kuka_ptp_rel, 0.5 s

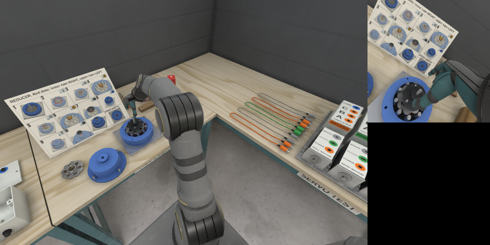R joints 24 26 7 88 30 36 -30, 589 -89 167, 2 24 -97, 100 -6 0, 48, tips 13 -2 104, 12 79 106, 5 36 63. Torso joints 515. Base. Camera 0 104 670, 52 -47 -71, -67 -75 0

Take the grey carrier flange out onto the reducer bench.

PTP_REL {A1 0.21, A2 0.63, A3 0.27, A4 0.46, A5 0.42, A6 -0.59, A7 -0.52}
GRIP(28.4)
SET_thumb({thumb_x 0.4, thumb_y 12.0, thumb_z -7.0})
SET_index({index_x 0.6, index_y -10.0, index_z -5.2})
SET_middle({middle_x -0.5, middle_y 0.3, middle_z -1.8})
